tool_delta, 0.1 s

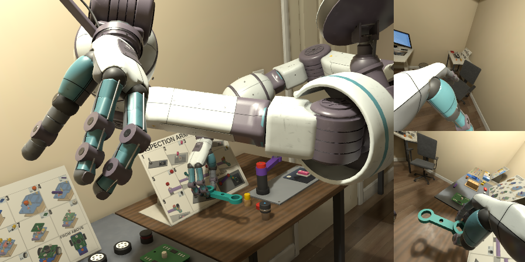R -23 595 1376, 14 98 -12, -62 -1 -79, 33, tips 22 32 153, 34 85 154, 9 86 154. L -157 137 432, -53 70 -48, -67 0 74, 119, tips 21 14 152, 30 -130 154, 6 -130 154. Base. Camera 720, -3 27 96, 99 10 0

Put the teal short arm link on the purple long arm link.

R509439480503502488485t502526492i499488497m500486495 L500500500t500500500i500500500m500500500 B500500500
